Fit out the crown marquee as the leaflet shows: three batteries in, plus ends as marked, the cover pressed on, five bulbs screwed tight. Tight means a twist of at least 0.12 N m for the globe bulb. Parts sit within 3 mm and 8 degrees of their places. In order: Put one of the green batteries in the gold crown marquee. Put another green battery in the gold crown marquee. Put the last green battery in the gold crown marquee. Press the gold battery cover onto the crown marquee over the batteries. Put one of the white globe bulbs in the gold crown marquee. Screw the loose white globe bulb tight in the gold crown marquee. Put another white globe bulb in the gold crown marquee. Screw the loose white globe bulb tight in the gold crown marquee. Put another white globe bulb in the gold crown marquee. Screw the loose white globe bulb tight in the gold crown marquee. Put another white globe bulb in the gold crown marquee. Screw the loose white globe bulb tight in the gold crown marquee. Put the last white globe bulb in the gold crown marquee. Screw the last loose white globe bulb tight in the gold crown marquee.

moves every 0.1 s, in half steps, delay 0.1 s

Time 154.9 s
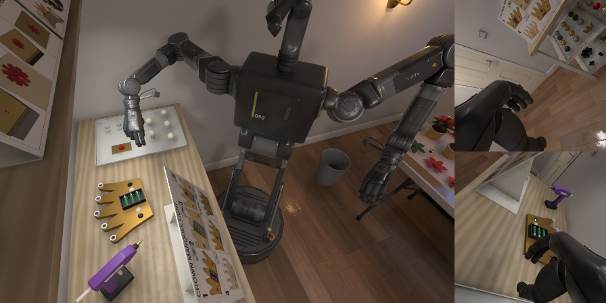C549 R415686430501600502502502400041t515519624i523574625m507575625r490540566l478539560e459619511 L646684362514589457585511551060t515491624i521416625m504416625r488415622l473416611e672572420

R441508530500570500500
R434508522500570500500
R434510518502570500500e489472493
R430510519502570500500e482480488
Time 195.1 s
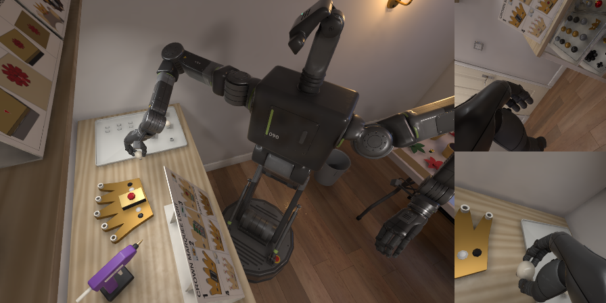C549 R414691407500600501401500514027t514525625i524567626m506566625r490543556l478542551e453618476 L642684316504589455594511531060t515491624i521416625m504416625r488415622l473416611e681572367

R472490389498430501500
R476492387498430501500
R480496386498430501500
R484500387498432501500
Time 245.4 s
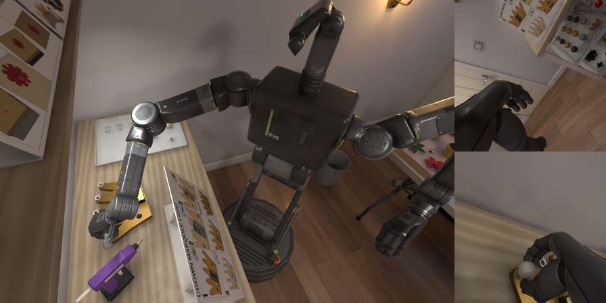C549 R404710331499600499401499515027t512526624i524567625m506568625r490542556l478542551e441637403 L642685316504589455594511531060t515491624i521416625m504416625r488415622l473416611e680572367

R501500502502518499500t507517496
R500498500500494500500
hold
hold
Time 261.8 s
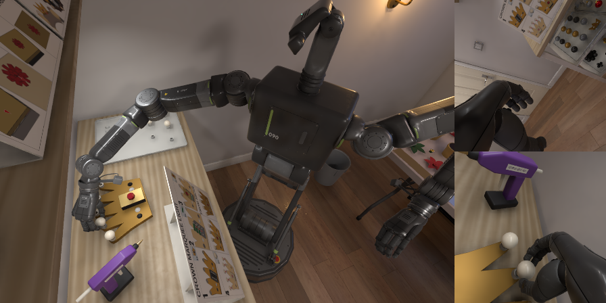C549 R393708342500600500482500402027t514526624i524568625m506567626r490543556l478542551e438638426 L642685316504589455594511531060t515491624i521416625m504416625r488415622l473416611e681572367

R500502500500548500500
R502502499500558500500
R502502499500560500500e501498515
R502502499500564500500e505520509
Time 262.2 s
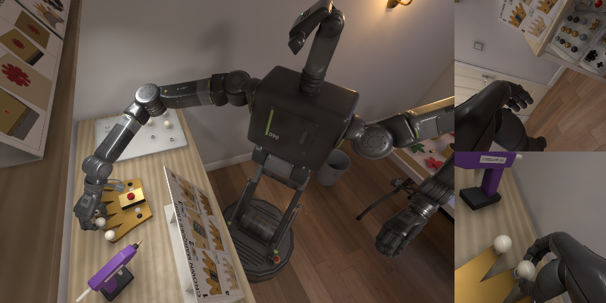C549 R393708343500600500448500414027t515526624i524568625m506567625r490543556l478542551e437635430 L642684316504589455594511531060t515491624i521416625m504416625r488415622l473416611e681572367

R502502499500566500500e510534503
R501504497501576502500e513544489
R499504498501588502500
R499502498500598500500
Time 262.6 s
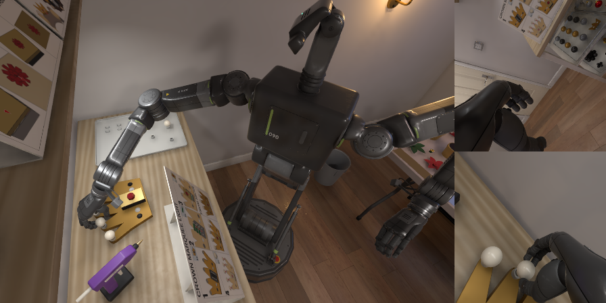C549 R393708343500600499408499461027t515526624i524568625m506566625r490543556l478542551e439642428 L642685316504589455594511531060t515491624i521416625m504416625r488415622l473416611e681572367

R499502498500604500500
R499504498503604501500
R497502499503602501500
R496502499502604499500
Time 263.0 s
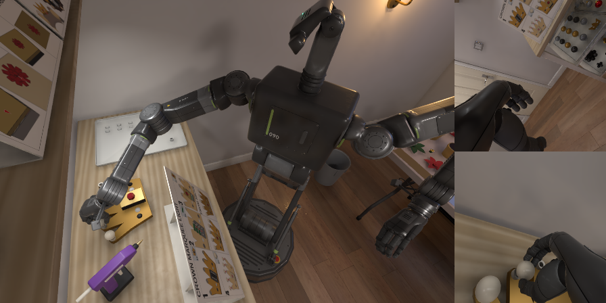C549 R393708343499600499403499524027t514525624i524567625m506566625r490543556l478542551e443648412 L642685316504589455594511531060t515491624i521416625m504416625r488415622l473416611e681572367

R497504499502604499500e534496383
R500504500502580499500
R500502500503542501500
R498502501502514499500
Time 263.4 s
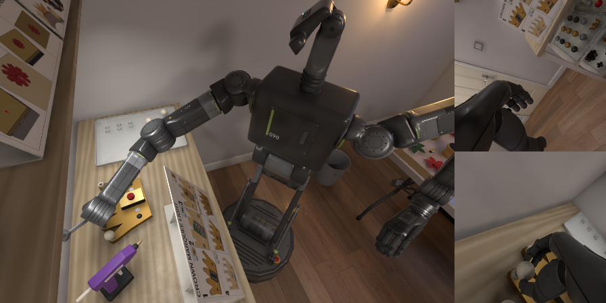C549 R393708343499600500430499571027t514525624i524567625m506565625r490543556l478542551e448648394 L642685315504589455594511531060t515491624i521416625m504416625r488415622l473416611e681572367

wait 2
R498504501t503513498i499494499m500495499
Rt501504500i500498500m500498500
R498504501502498499500t500499500i500501500m500501500
R498504501502492499500t500499500i500501500
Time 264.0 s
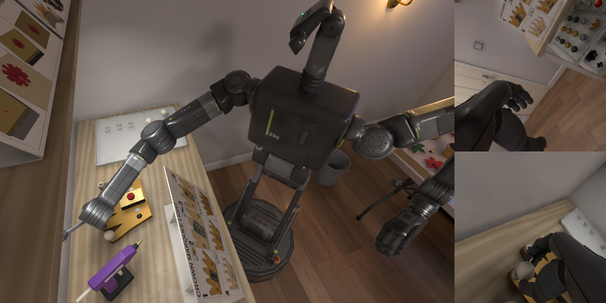C549 R393708343499600500431499572028t514524624i524568625m506566625r490543556l478542551e448647394 L642685316504589455594511531060t515491624i521416625m504416625r488415622l473416611e681572367

R497506499501458497500t500499500i500502500m500502500
R499504498499422498500t500498500i500503500m500503500
R501500502500404500500t500497500m500503500e464494607
R501498502500400500500
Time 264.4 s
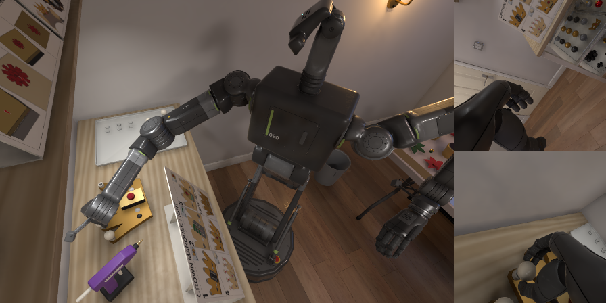C549 R393709343499600500409499542034t514521624i524570625m506569625r490543556l478542551e443648408 L642685315504589455594511531060t515491624i521416625m504416625r488415622l473416611e681572367

R500498500499396498500t501500500i500502500m500503500r500499502l500498504
R502500499499396498500m500503500r500498506l500499503
R501498497499396498500r500499504l501498506e485470576
R501498497499400498500i500501500
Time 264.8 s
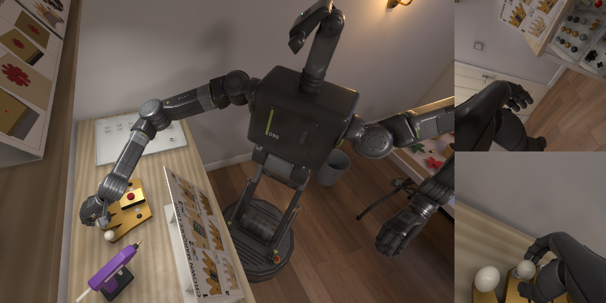C549 R393709343499600500405500470037t514520624i524572625m506572625r490541560l478540554e440643426 L642685316504589455594511531060t515491624i521416625m504416625r488415622l473416611e681572367

R499498498497412499500r500500502l500500503e490470538
R499498496497426499500l500500502
R499498496498432501500r500500502l500500502
R499496496498436501500r500500502
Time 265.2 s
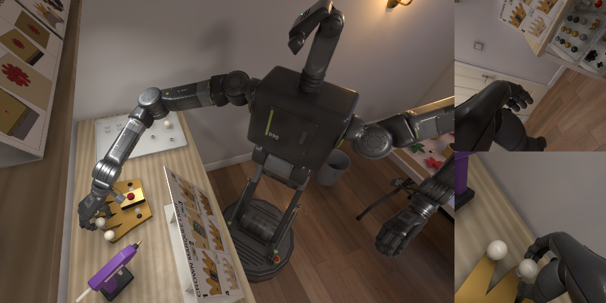C549 R394709343500600500439500421038t514521624i524573625m506573625r490541563l478539558e438639431 L642684316504589455594511531060t515491624i521416625m504416625r488415622l473416611e680572367

R497496497498436501500
R499498496499436498500r500499502
R499500498499454498500
hold
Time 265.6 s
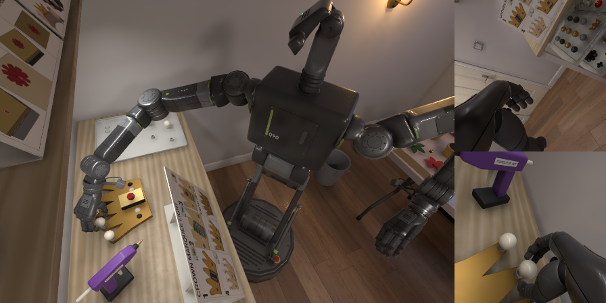C549 R394709343501600500479500402038t514521624i524573625m506573625r490541565l478539559e439641427 L642684316504589455594511531060t515491624i521416625m504416625r488415622l473416611e680572367

Rr500500501
hold
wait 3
R499502498
hold
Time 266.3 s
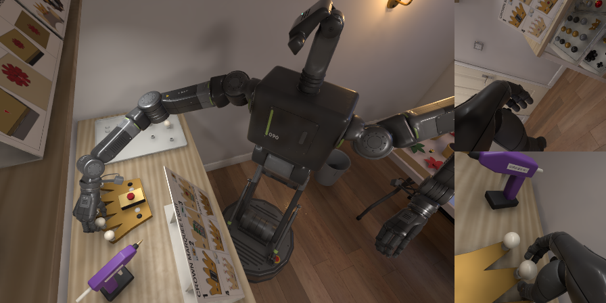C549 R394708343501600499483499401038t514521624i524573625m506573625r490540566l478539559e439641427 L642684316504589455594511531060t515491624i521416625m504416625r488415622l473416611e680572367

hold
hold
R499498496t501504500i500497500m500496500
Rt501505500i500496500m500495500
R499498496t500505500i500496500m500495500
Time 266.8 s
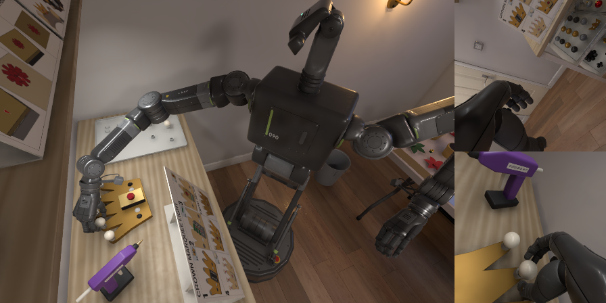C549 R393709342501600499483499401032t515524624i524571625m506570625r490540566l478539559e439641427 L642684316504589455594511531060t515491624i521416625m504416625r488415622l473416611e680572367

R499498496t500504500i500496500m501500500
Rt500499500i500495500m500501500
R499498498501506502500t500501500i499500500m500499500
R499500498501526502500t500508498i499498499m500495499r500500499
